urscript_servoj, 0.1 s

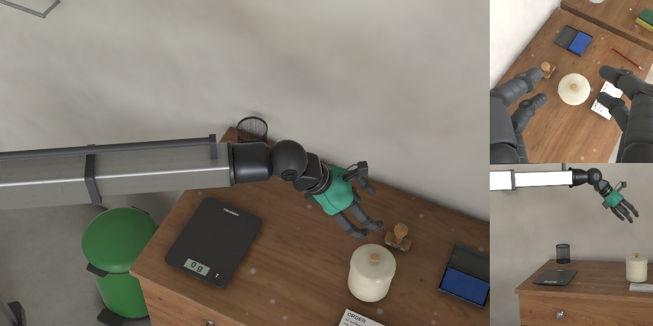R joints -77 216 216 0 -47 90, 294 1051 303, 15 66 -74, 97 -22 0, 65, tips 18 -41 147, 18 40 147, -18 40 147, -18 -40 147. Torso joints 954. Camera 968 603 1438, -60 17 -78, 30 95 -2
servoj([-1.3422, 0.216, 0.216, 0.0013, -0.8272, 1.5682])
rq_move(123)
set_thumb([0.018, -0.041, 0.147])
set_index([0.018, 0.040, 0.147])
set_middle([-0.018, 0.040, 0.147])
set_ring([-0.018, -0.040, 0.147])
set_torso([0.954])

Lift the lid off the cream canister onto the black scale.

servoj([-1.3427, 0.216, 0.216, 0.0010, -0.8305, 1.5686])
set_index([0.018, 0.041, 0.147])
set_middle([-0.018, 0.041, 0.147])
set_ring([-0.018, -0.041, 0.147])
set_torso([0.949])
